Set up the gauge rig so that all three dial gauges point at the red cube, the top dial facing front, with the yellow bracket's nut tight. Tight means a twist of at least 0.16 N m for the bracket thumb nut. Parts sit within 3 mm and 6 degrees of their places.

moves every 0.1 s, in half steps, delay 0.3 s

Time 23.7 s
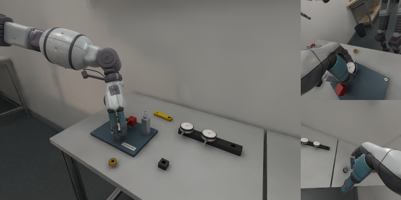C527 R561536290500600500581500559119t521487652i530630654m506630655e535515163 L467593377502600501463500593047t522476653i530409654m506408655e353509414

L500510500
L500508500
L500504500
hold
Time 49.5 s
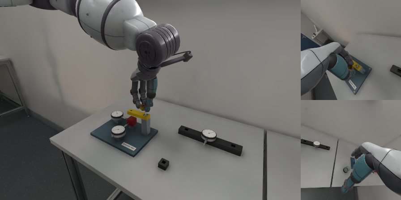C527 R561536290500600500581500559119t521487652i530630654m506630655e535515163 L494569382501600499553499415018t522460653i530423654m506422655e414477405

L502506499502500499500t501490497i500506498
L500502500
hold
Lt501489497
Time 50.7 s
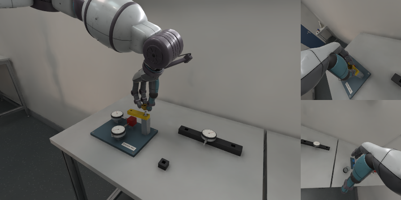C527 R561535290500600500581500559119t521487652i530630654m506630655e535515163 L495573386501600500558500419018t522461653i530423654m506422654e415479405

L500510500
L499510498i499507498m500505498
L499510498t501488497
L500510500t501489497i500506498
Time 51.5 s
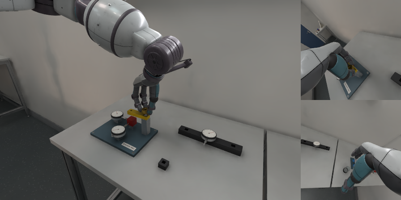C527 R561535290500600500581500559119t521487652i530630654m506630655e535515163 L496577386501600500559500419018t522461653i530423654m505422654e416481405

Lt501485495i499508497m501505498
Lt501483495i499509497m500506498
L499502498500516500500t501485496m500505498
L499502498500544500500i500508498e479480508
L499502498500576500500e460470516
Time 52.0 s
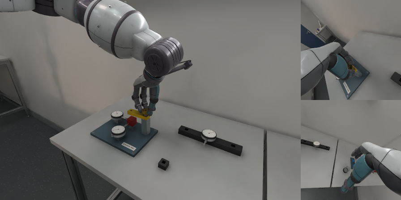C527 R561536289500600500581500559119t521487652i530630654m506630655e535515163 L496578386501600500559500419018t522461653i530424654m506422654e416482405

L498502497500598500500e435468524
L496502498500602500500t500486496e420474527
L496502498499590498500t500487496e418480523
L497500502499564498500t500494498i500504499m500502499e434488518
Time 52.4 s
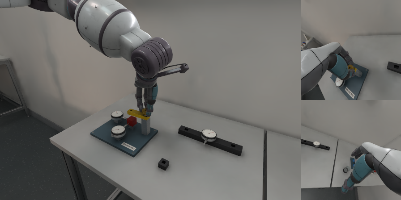C527 R561536289500600500581500559119t521487652i530630654m506630655e535515163 L496578386500600500523500403017t522461653i530424654m505422654e412478406

L497500507499532498500t499500500i500501500m500501500e460494511
L498500511t499500500i500499500m500499500
L500496514m500498500
L496498517t499499499i500498500m500498500
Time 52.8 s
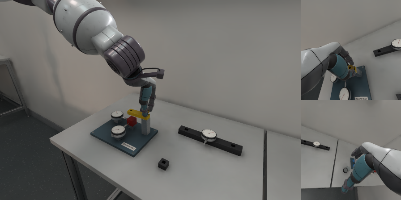C527 R560535289500600500581500559119t521487652i530630654m506630655e535515163 L496578385500600500468500405019t523462653i530424654m505423654e398474410

L495500518t499498499i500498500m500498500
L493500519t498499499i500494500m500495500
L495500518t497500498i500493500m500493500
L495500518
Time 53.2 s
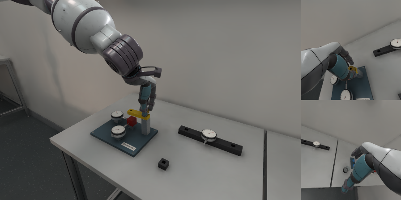C527 R561536289500600500581500559119t521487652i530630654m506630655e535515163 L495578387500600499467499406027t524468654i530422654m505421654e395474411

L496500517t497496498i500497500
L496500517t498494499m501499500
L496500517t499492499
L496500517t500490499
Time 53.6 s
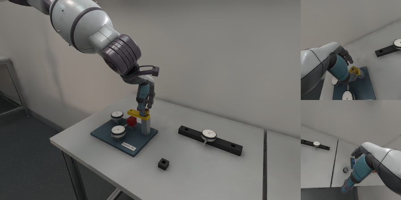C527 R561535289500600500581500559119t521487652i530630654m506630655e535515163 L494578389500600499467499406041t522476653i530415654m505414654e392474412

L499500517t501489499
L503500517t503489499
L507498515
L507498512t506492500
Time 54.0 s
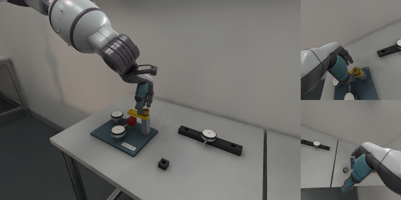C527 R560535289500600500581500559119t521487652i530630654m506630655e535515163 L493578392500600499467500406039t518474653i530414654m506413654e390474413

L511498510e506494498
L513500509t507497500e510494496
L514500508
L515498505t507502500
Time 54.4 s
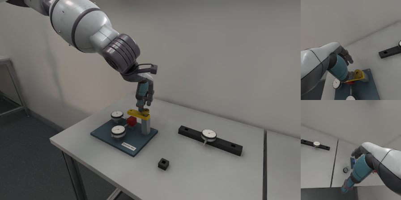C527 R560535290500600500581500559119t521487652i530630654m506630655e535515163 L493578395500600499467500406032t518466652i530414654m506413654e389474413

L513502501t507504501
L514502500t506506502
L515502498t506508502
L513502494t505509502
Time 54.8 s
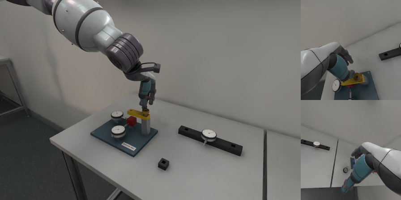C527 R560536290500600500581500559119t521487652i530630654m506630655e535515163 L496578397500600499467499406028t521462652i530414654m506413654e390474412

L512502490t504511502
L511502488t503512502
L510502486t502513502
L508502486t501514502
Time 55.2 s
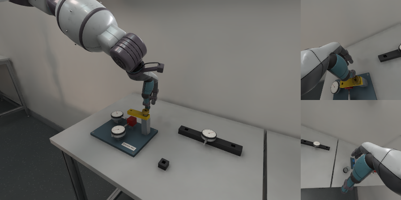C527 R561536290500600500581500559119t521487652i530630654m506630655e535515163 L498578397500600499467499406029t523463652i530414654m506413654e392474412

L504502483t499515502
L501504483t497515501
L499504484t495514501
L496504486t493512501e508496497
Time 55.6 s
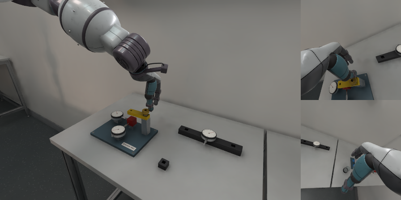C527 R561536290500600500581500559119t521487652i530630654m506630655e535515163 L501577395500600500467500406032t527466653i530414654m506413654e395474411

L494502487t492509500
L493502488t491505500
L491502489t491501500
L489502490t492498499
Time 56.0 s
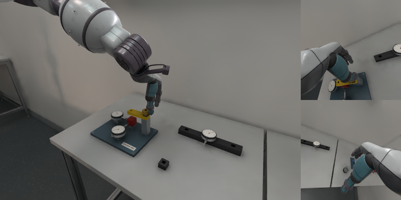C527 R561536289500600500581500559119t521487652i530630654m506630655e535515163 L501578392500600500467500405042t527477654i530414654m506413654e397474411

L487502491t492495499
L487500494t493494499
L486500497t494493499
L486500500t495492499
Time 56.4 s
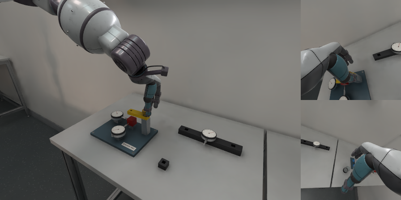C527 R561536289500600500581500559119t521487652i530630654m506630655e535515163 L500578390501600500467500406045t522479654i530414654m506413654e397474411

L485502502t495491499
L486500504t496491499
L485500507t497490498
L486502509t498489498
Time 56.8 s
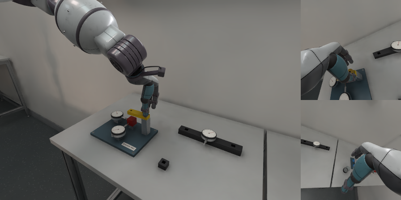C527 R561535289500600500581500559119t521487652i530630654m506630655e535515163 L498578388500600500467500406042t520476654i530414654m506413654e396474411

L489502512t499489498
L491500513t500488498e489494502
L492500514e491492501
L495500515t503488498
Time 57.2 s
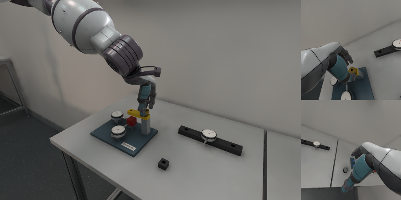C527 R561535289500600500581500559119t521487652i530630654m506630655e535515163 L495578389500600499467500406040t518474653i530414654m506413654e394474412

L496500517t504489498
L499500517t506489498
L502498518t507490499
L505498516
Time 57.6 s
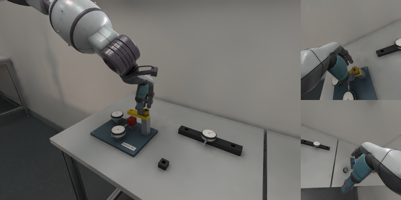C527 R561535289500600500581500559119t521487652i530630654m506630655e535515163 L493578391500600499467499406037t516471653i530414654m506413654e391474412

L509498514t508494500
L511500510t508497500
L510500508t508500500
L511500507t508502501
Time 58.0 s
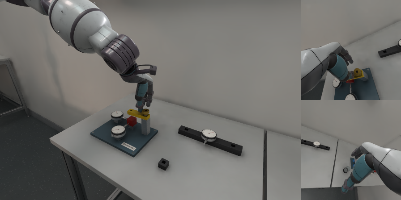C527 R560535290500600500581500559119t521487652i530630654m506630655e535515163 L493578394500600500467500406030t518464652i530414654m506413654e390474413

L513500506t507504501
L515500502t507505501
L516500499t507506501
L518500498t507508501
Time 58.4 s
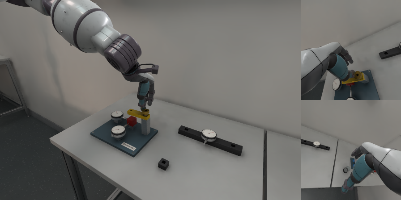C527 R560535290500600500581500559119t521487652i530630654m506630655e535515163 L494578396500600500467500406028t521463652i530414654m506413654e390474413

L516500495t506510502
L515500493t505511502
L512502490t503513502
L510502486t502514502e518496495
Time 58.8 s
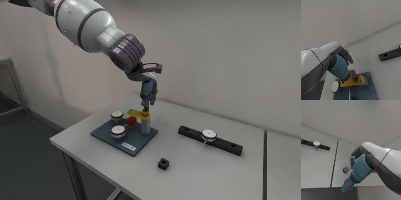C527 R561535290500600500581500559119t521487652i530630654m506630655e535515163 L497578397500600499467500406028t523463652i530414654m506413654e391474412

L508502486t500514502
L505502485t498515502
L503502486t496515502
L500502486t494514502
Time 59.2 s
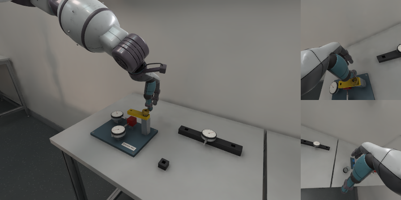C527 R561536290500600500581500559119t521487652i530630654m506630655e535515163 L500578396500600499467500406031t527465652i530414654m506413654e394474412

L498502485t492513501
L495502484t491512501
L493502485t490509500
L491502486t490505500
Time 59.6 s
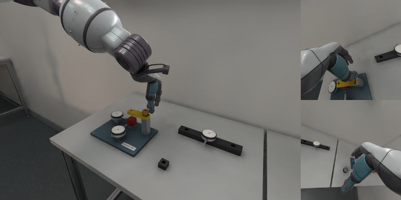C527 R561536289500600500581500559119t521487652i530630654m506630655e535515163 L502578394500600499467500405037t528472654i530414654m506413654e397474411

L491502489t490501499
L489502490t491497499
L489502493t493495499
L488500496t495493499
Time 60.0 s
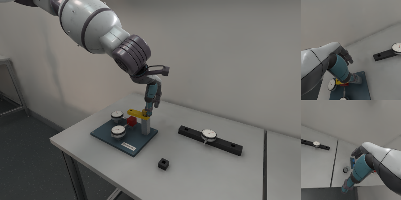C527 R561536289500600500581500559119t521487652i530630654m506630655e535515163 L501578391500600500467500405046t523480655i530414654m506413654e398474411

L486500497t496492499
L486500500t497491499e491494501
L487502501t497490498e493494500
Lt497490498
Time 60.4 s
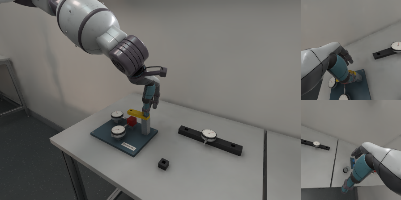C527 R561536289500600500581500559119t521487652i530630654m506630655e535515163 L499578389500600500467500405044t519478654i530414654m506413654e397475411

Lt498489498
hold
Lt498489498
L495500508t499489498
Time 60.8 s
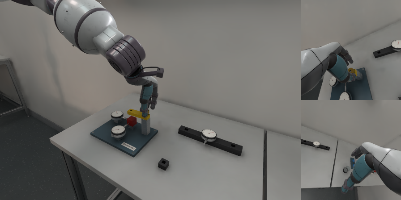C527 R561535289500600500581500559119t521487652i530630654m506630655e535515163 L497578388500600500467500406040t520475654i530414654m506413654e396474411

L491500508t499488498
L488500510t499487498
L489500512
L490500514t499487498
L492500517t499486498
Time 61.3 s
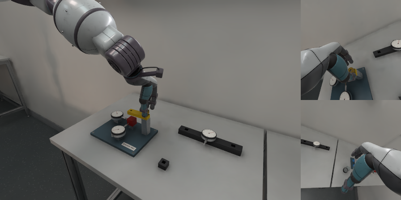C527 R561535289500600500581500559119t521487652i530630654m506630655e535515163 L497578388500600499467499406039t521474653i530414654m506413654e395474411

L493500519t500485498
L496500519
L499500517
L502498515t506489498
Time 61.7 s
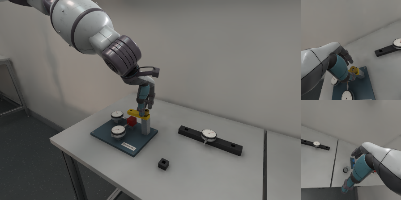C527 R561535289500600500581500559119t521487652i530630654m506630655e535515163 L494578389500600499467499406039t519473653i530414654m506413654e393474412

L504498514t507491498
L507498515t508494499
L507500512t508498499
L508500509t508501500
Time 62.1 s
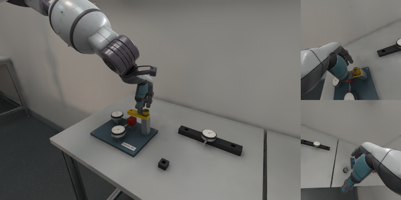C527 R560535290500600500581500559119t521487652i530630654m506630655e535515163 L493579392500600499467500406031t516465652i530414654m506413654e390474412

L510500508t508504501e506494498
L511500507t507505502
L515500505t506507502
L515500502t506508502
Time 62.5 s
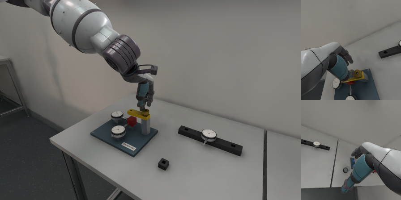C527 R561535290500600500581500559119t521487652i530630654m506630655e535515163 L494578395500600500467500406026t520461651i530414654m506413654e389475413

L514500500t507508502
L515500498t507510502
L515502493t506511502
L515502490t506512502
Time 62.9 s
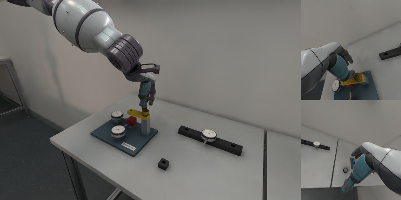C527 R560535290500600500581500559119t521487652i530630654m506630655e535515163 L496578397500600499467499406029t521463652i530414654m506413654e391474412

L513502487t505513502
L510502486t504514502
L508502486t501515502
L505504485t498515502
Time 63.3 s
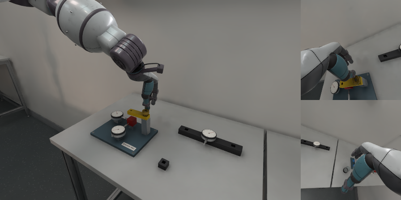C527 R561535290500600500581500559119t521487652i530630654m506630655e535515163 L498578397500600499467499406030t523464652i530414654m506413654e393474412

L502504485t496514501
L500504486t494513501
L498504485t492512500
L495502484t491509500e508494497
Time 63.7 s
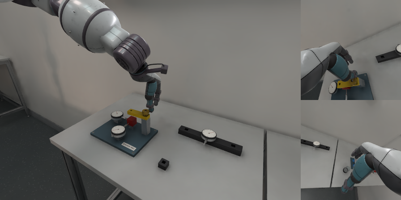C527 R561536289500600500581500559119t521487652i530630654m506630655e535515163 L501578395500600499467500406034t529469653i530414654m506413654e396474411

L494502487t491505500
L493502488t491502500
L489500490t491498500
L487500491t492496499
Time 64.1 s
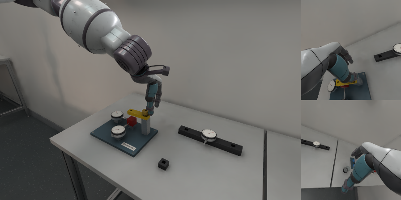C527 R561536289500600500581500559119t521487652i530630654m506630655e535515163 L501578392500600499467500405044t526478654i530414654m506413654e397474411

L487500494t493494499
L488502496t494493499
L486502497t494492499
L486500500t495491499
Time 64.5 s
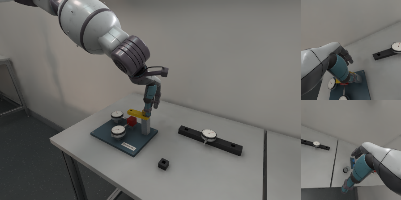C527 R561536289500600500581500559119t521487652i530630654m506630655e535515163 L500578390501600500467500405045t522479654i530414654m506413654e398474411

L485500502t495491498
L485500507t497490498
L486500509500496500500t497490498
L488500510500492500500t498489498
